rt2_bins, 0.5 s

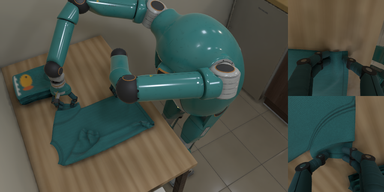R 557 -211 818, 0 0 -100, 88 -47 0, 30, tips 0 -24 145, 12 23 146, -12 23 146. L 289 -152 818, 0 0 -100, -100 0 0, 29, tips 0 23 145, 12 -23 147, -12 -21 146. Base. Camera 611 640 1793, -32 -56 -76, -87 49 0

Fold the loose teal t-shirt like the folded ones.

0 129 128 129 128 128 128 252 128 143 123 128 116 125 128 116 125 129 128 128 128 128 128 255 128 112 123 128 140 125 128 141 124 128 128 128
